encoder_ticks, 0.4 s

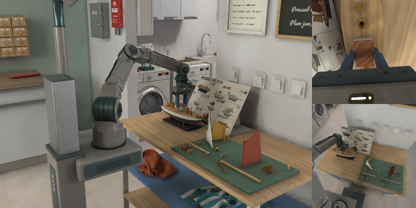R joints -48 55 -53 78 45 69 80, 635 199 120, 0 1 -100, -100 -2 0, 45. Torso joints 554. Camera -510 -1269 671, 53 80 -28, 84 -55 0
1502,2670,1449,2934,2557,2831,2960,45,554

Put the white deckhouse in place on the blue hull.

1498,2675,1451,2932,2559,2830,2974,35,553
